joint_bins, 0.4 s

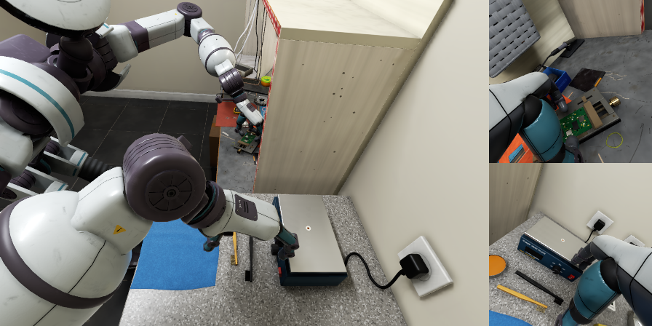R joints 64 81 -5 122 75 -83 32, 632 -458 226, 0 0 -100, 100 0 0, 119, tips 21 -14 152, 30 130 154, 6 130 155. L joints 137 57 -114 123 58 -45 52, 683 143 18, -1 -4 -100, -88 48 -1, 31, tips 23 -23 136, 24 -94 138, 9 -54 86. Torso joints 273. Camera 590 -657 647, 7 71 -70, 100 -3 8

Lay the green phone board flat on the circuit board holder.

127 129 129 128 129 129 128 255 128 128 128 128 128 128 128 128 128 130 128 129 129 130 126 127 83 128 130 130 128 127 129 128 128 131 128
